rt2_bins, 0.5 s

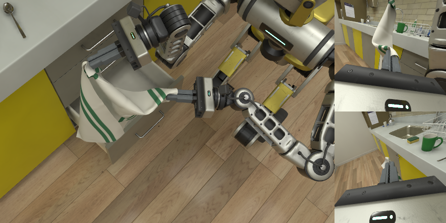R 604 -238 1066, 90 -37 -24, -38 -92 0, 2. L 467 -105 877, 68 -73 7, -73 -68 -6, 2. Camera 829 137 1765, -33 -22 -92, -68 73 6

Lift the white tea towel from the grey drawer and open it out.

0 122 96 94 131 140 164 255 91 97 138 151 160 80 255
